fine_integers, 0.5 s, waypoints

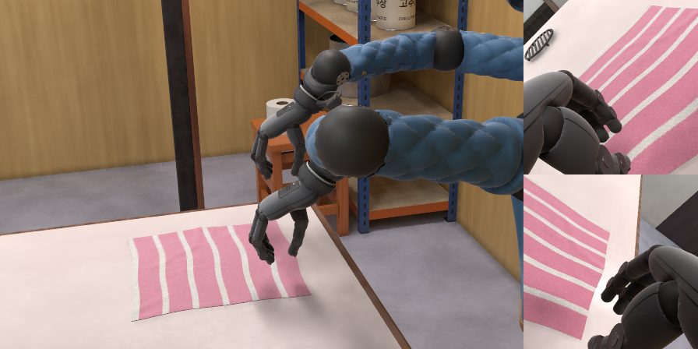R 622 138 892, 0 0 -100, 82 57 0, 36, tips 17 19 124, 26 74 125, 6 70 125, -15 69 121. L 505 325 834, 2 0 -100, -82 -57 -1, 23, tips 17 -27 124, 25 -66 124, 6 -67 124, -14 -66 121. Camera -165 1347 1472, 52 -76 -38, -83 -55 -4
62155,13810,89219,14595,27816,-67,3601,1716,1915,12373,2595,7364,12499,560,6969,12465,-1451,6860,12122,50470,32545,83407,-27723,14606,-226,2309,1717,-2691,12386,2529,-6644,12448,560,-6655,12430,-1431,-6636,12127

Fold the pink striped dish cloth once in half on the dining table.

64053,16047,80427,11986,28983,118,2155,1718,2763,12329,2513,6574,12455,560,6635,12458,-1446,6762,12116,46468,34453,80226,-28940,12061,-33,2310,1735,-2619,12349,2491,-6642,12449,560,-6661,12427,-1467,-6638,12125
